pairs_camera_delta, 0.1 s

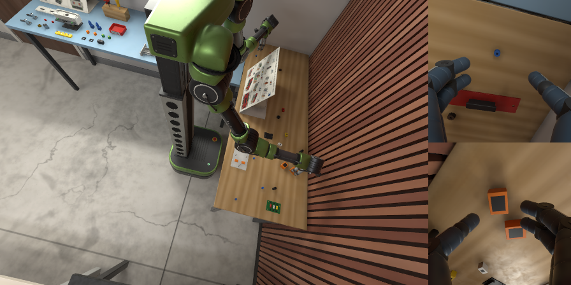R 512 158 1085, -11 39 91, -80 51 -32, 50, tips 0 -34 145, 12 33 147, -12 33 146. L 371 -788 1441, -11 39 91, 10 -91 40, 72, tips 0 45 145, 12 -44 147, -12 -44 147. Base. Camera 1069, 11 -39 -91

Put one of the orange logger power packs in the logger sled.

R: position x=+0 y=+2 z=+1 rotation rx=-0.2 ry=+0.1 rz=+0.1 thumb thumb_x=+0 thumb_y=+0 thumb_z=+0 index index_x=+0 index_y=-1 index_z=+0 middle middle_x=+0 middle_y=+1 middle_z=+0 | L: position x=+0 y=+0 z=+0 grip=-1 thumb thumb_x=+0 thumb_y=+0 thumb_z=+0 index index_x=+0 index_y=+0 index_z=+0 | base forward=+0 left=+0 turn_left=+0.0
